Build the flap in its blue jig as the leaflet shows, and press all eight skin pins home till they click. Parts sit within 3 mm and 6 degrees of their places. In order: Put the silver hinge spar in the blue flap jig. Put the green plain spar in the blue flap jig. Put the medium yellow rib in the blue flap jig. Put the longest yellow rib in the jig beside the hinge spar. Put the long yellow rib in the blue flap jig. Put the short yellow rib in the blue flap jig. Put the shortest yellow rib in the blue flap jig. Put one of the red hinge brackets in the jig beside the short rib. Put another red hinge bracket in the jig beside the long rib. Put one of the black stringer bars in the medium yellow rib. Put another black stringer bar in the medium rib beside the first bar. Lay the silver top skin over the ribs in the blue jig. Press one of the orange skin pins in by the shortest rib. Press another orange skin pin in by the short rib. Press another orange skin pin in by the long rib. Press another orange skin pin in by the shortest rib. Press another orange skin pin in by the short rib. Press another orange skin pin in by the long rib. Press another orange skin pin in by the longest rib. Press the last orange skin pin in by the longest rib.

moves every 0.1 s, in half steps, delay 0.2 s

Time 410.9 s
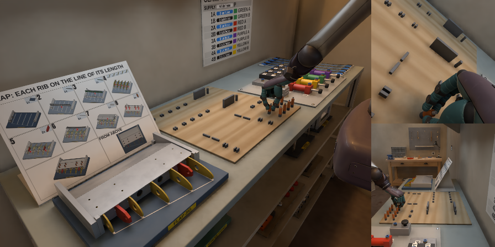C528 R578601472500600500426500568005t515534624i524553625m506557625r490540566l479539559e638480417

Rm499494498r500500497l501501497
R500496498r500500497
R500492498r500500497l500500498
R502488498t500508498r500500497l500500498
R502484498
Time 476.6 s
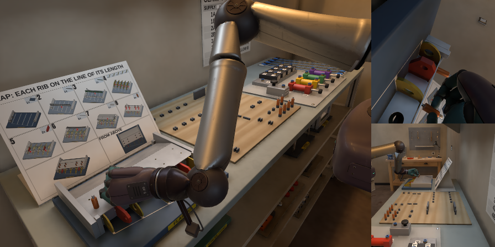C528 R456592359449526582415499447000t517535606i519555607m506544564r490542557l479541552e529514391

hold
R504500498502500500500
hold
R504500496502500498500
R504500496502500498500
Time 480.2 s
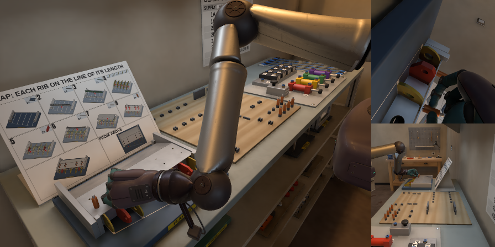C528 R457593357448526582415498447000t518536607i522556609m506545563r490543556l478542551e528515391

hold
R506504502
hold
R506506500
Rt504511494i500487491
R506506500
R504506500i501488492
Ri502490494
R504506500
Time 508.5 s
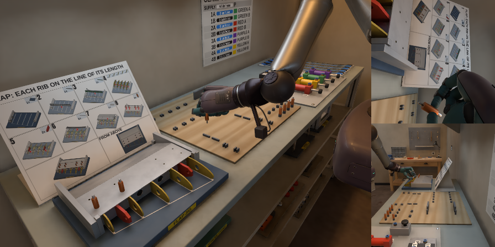C528 R510580415475562574403481484001t517535606i519556608m506545564r490542557l478541552e593492430

R434500429536472500500e394520469
R436498427536472500500e400518463
R438498427534474500500e406516459
R441504431530478501500e412522458
R443514433526480499500e416528458
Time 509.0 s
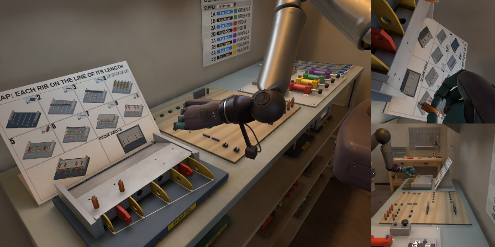C528 R495579400460542582408490461001t517535606i519556608m506545564r490542557l478541552e572496426

R445524437520484499500e420538462
R449532440514488499500
R457536450510492500500
R466536462506494500500
R481532475
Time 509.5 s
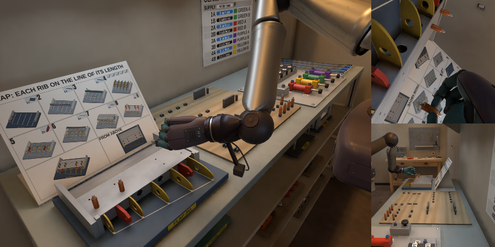C528 R484581388451529582414498449001t517535606i519556608m506545564r490542557l478541552e555502419

R491526488
R500520496
R502514498
hold
hold
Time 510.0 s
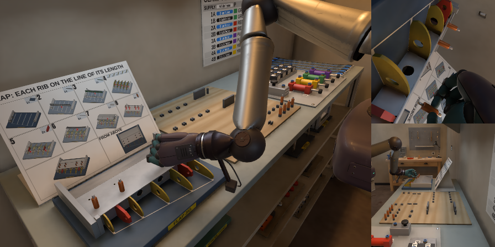C528 R478588382448526582415500447001t517535606i519556607m506545564r490542557l478541552e548508415

hold
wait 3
R504498502
R506498504
hold
hold
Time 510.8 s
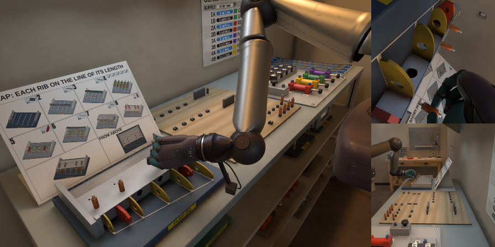C528 R478589382448526581416500446001t517535606i519556607m506545564r490542557l478541552e547509415

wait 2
R502502500502500502500
R500502500502502502500
R498504500
R498504500e498512502
R500504502
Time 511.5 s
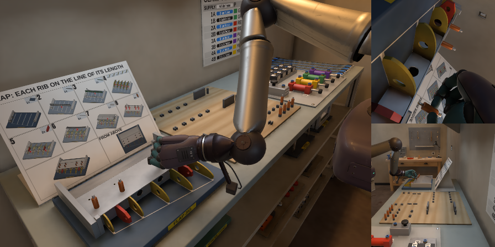C528 R478589383448526582415500447001t517535606i519556607m506545564r490542557l478541552e547510415

R500504502
hold
hold
R502500500
hold
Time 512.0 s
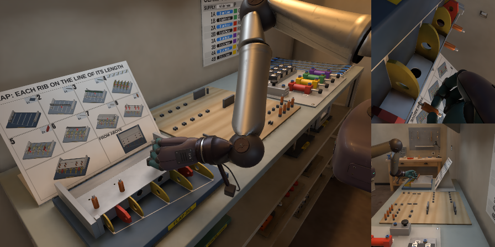C528 R478590383449525582415500447001t517535606i519556607m506545564r490542557l478541552e547511415

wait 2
R504500502500500502500
R504502502
R502504502
R502504500
hold
R504502500
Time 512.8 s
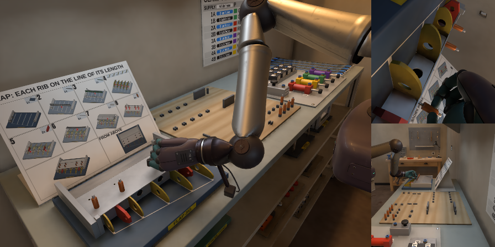C528 R478591383449525582415499447001t517535606i519556607m506545564r490542557l478541552e546512415

R504502500
R504502500
R506502500
hold
R506500498t501503500
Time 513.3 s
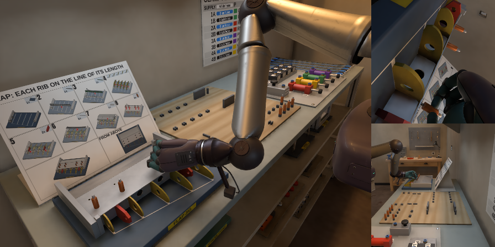C528 R478591383449525582415499447001t517535606i519556608m506545564r490542557l478541552e546513415

R506500496
hold
R506502496
hold
hold
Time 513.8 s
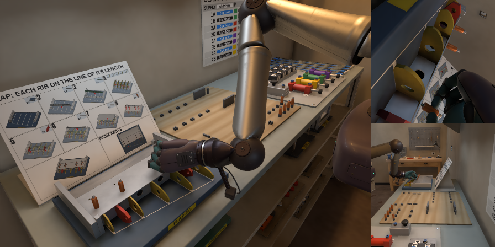C528 R478592382449525582415499447001t517534607i519556608m506545564r490542557l478541552e546513415

R504500498t502504498i501496498
hold
R502498500
hold
hold
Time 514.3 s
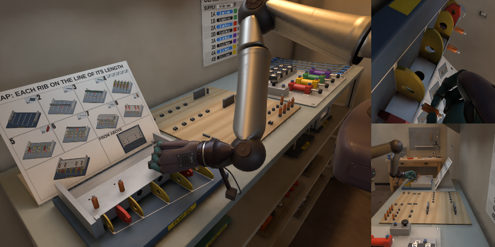C528 R479592382449525582415499447001t518535607i519556608m506545564r490542557l478541552e546513414

hold
hold
hold
Rt501507497i500494497m500500501r499500501
Rt502512494i502489494l500500501
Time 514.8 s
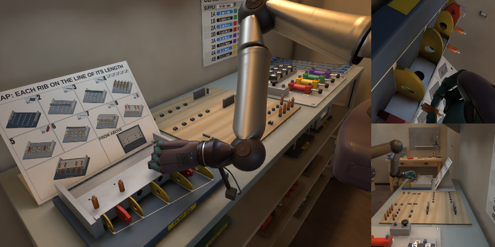C528 R478592382449525582415499447001t518535607i519556608m506545564r490542557l478541552e546513414

Rt502517490i503485490
R502500500m500500499r500501499l500500499
Rt502517490i503484489m500500498r500501498
hold
Rl500501499
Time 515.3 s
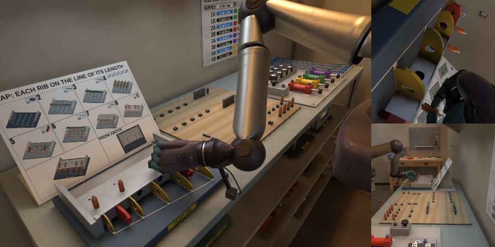C528 R478592382449525582415499447000t518535606i519555608m507545565r490543557l478541552e546513414

R502502500
R502504498
R504504498
R504506498
hold
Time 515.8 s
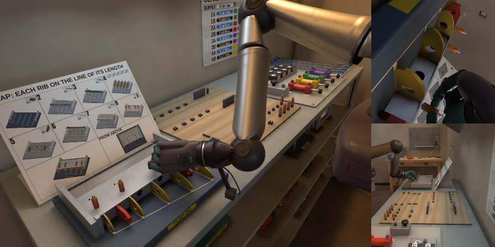C528 R478592382449525582415499447000t518536606i520555608m507545563r490543556l478542551e546513414

hold
R504506500
hold
R504506500
hold
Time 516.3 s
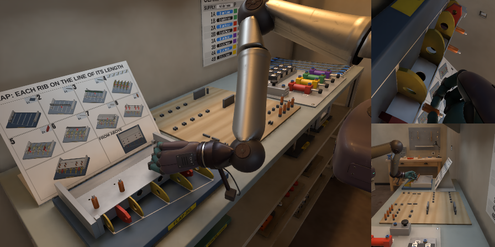C528 R478592382449525582415499447000t517536606i520555608m507545563r490543556l478542551e545513414

R504506500
R506506500
R506508500
hold
R506508500
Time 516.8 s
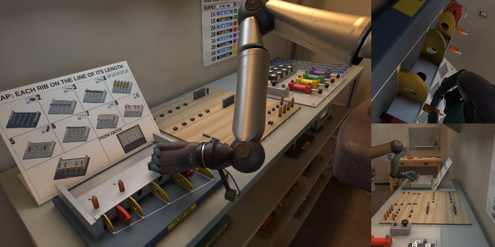C528 R478593382449524582415499447000t516536606i520555608m507545563r490543556l478542551e545514414

R506510500
hold
hold
R502498500500500500500
R504498500t506516491m500500499
hold
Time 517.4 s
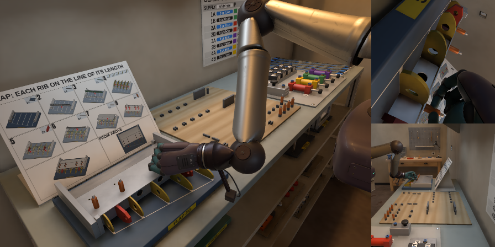C528 R478593382448524582415498447000t516536606i520555607m507545563r490543556l478542551e545514414

hold
hold
hold
hold
hold
R504502500
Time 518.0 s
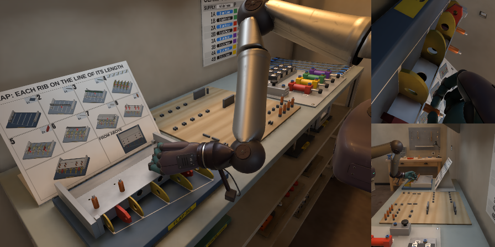C528 R478593382448524582415499447000t517536606i520555607m507545562r490543556l478542551e545514414

R504504500
hold
R504506500
R504508500
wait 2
R504510500
hold
R504510500
R504510500
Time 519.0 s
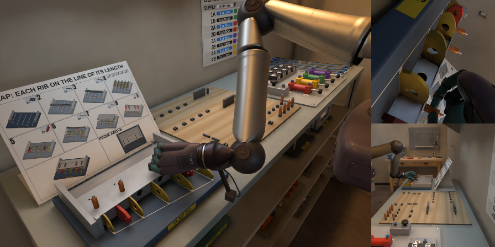C528 R478593382448524582415498447000t517536606i520555607m507545562r490543556l478542551e545514414

hold
hold
hold
Rt504512494i501489494
R502504500t501504498i500496498
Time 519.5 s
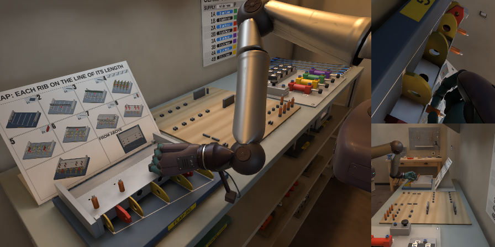C528 R478594382448524582415498447000t517536606i520555607m507545562r490543556l478542551e545515414

R502500500t500499500i500501500
R504498502t500496501i499503499
Rt501495502i500506500m500500501
R504496502500500500500t501495500i498507500m500499505r500498504l500498504
Rt501498499m500498507r500497506l500499504
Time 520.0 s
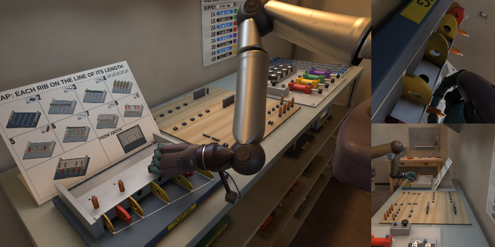C528 R478594382449525582415499447003t516533607i520557607m507545562r490543556l478542551e544514414

Rm500499507r500498507l500499504
Rm500500506r500499505l501499504
Rm500501504r500500503l501499504
R502496500m500500503r500500502l501499503
R502490500
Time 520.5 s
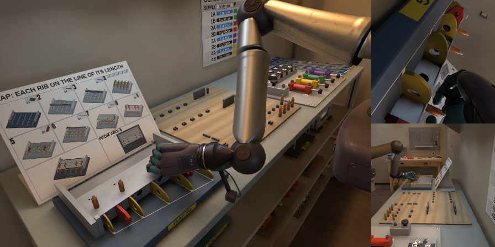C528 R478594382449525582415499447008t517530606i518564607m507543572r490540564l478540557e545514414

R502482500
R504470500
R504460500
R506452498e518464505
R510448500e524460507
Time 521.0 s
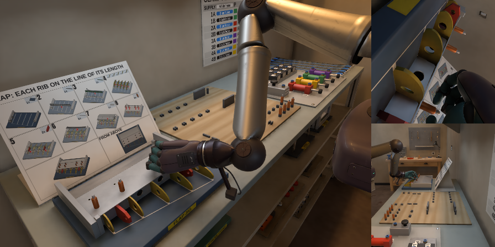C528 R478592382449525582415499447008t517530606i518564607m507543574r490540566l479539559e545512414

R522442509490506500500e537458516
R539436522482514501500e551452526
R560444543472522503500e572456540
R577458564468526504500e591462552
R590476584466528504500e607470561
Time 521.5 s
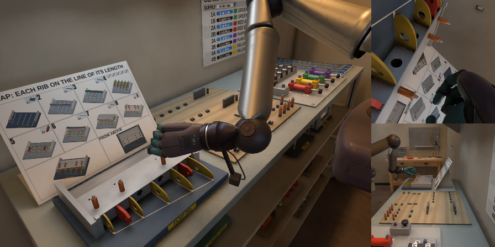C528 R482580383452529582413496451008t517530606i518564607m507543574r490540566l479539559e551504416

R597488593464528502500e621474562
R601494597464530502500e633474558
R603498597464530504500e645474549
R603500599464530504500e658470536
R603500601464530504500e667466524
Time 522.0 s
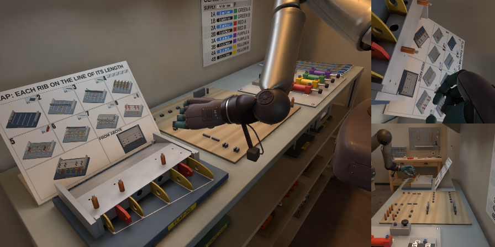C528 R500577399466548581406485470008t517530606i518564607m507543574r490540566l479539559e571497427

R603500603464530502500e675462509
R605502603464530502500e678460493
R605502603464530502500e679460475
R605504601462530504500e674462459
R605504601462528504500e664462446
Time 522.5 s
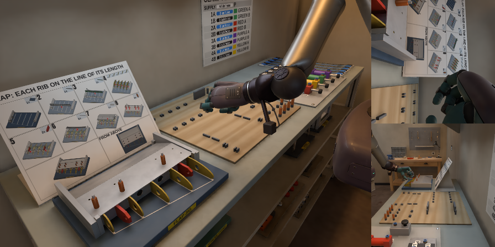C528 R520578419481566573403478494008t517530606i518564607m507543574r490540566l479539559e604491431

R603504601462528504500e647464435
R603506599464528504500e629466430
R601504599464530502500e609468427
R601504599464530502500e586466426
R601502603464530502500e565464429
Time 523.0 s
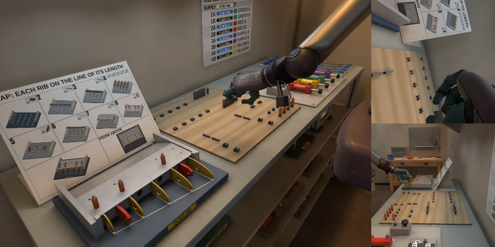C528 R541580438491582557404477518008t517530606i518564607m507543574r490540566l479539559e635484421

R603502603462530504500
R603500605462530504500
R605500603464530504500
R605502601464528504500
R605504601464528502500
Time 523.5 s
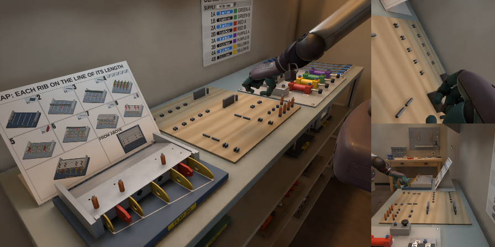C528 R559582455498593538410482540008t517530606i518564607m507543574r490540566l479539559e647477407

R603506603464528502500
R599506601468526502500
R593508596472524501500
R582512586478518501500
R572518575484514501500
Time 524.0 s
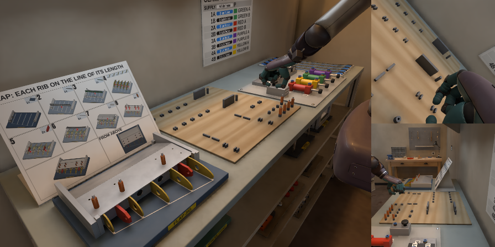C528 R581583476501599512421494560008t517530606i518564607m507543574r490540566l479539559e640470405

R561522565490508500500e486526537
R553524555494506500500e492530536
R542520544496504500500e495526530
R530514533496504500500e497522522
R519506519e499514512
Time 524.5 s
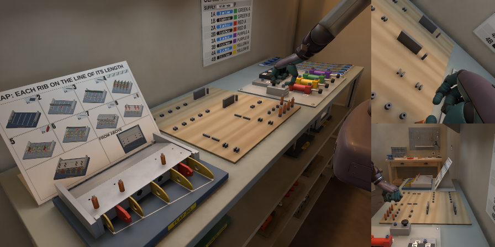C528 R594587489501600502426499567008t517530606i518564607m507543574r490540566l479539559e635473412

Re500506506
R504500502
hold
hold
hold
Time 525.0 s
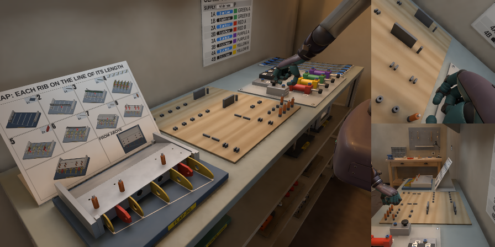C528 R597589493501600501427500568008t517530606i518564607m507543574r490540566l479539559e635476414

hold
hold
R498498496
R496498494
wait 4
Rt500500501i499501502
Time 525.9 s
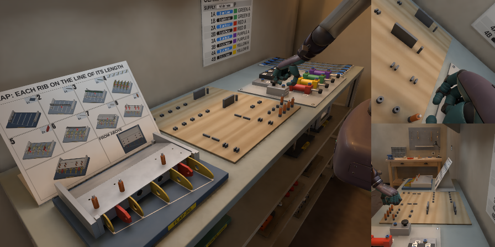C528 R597589493501600501427500568008t517530606i518564607m507543574r490540566l479539559e635476414

Rt501495507i499508510m499501509
Rt501482516i499522517m498512532
Rt499468516i502533513m498539546
Rt499469509i506530505m500553538
Rt499478501m502547516
Rt498490499i504507499m502527502
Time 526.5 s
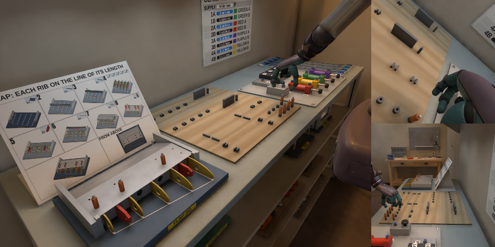C528 R597589493501600501427500568062t517504624i518594626m504568618r490540566l479539559e635476414

Rt498495499m501512499
hold
Rt500504501i501497501m500497500
Rt500511501i501488501m500488500
R502502498i500488501m500488500
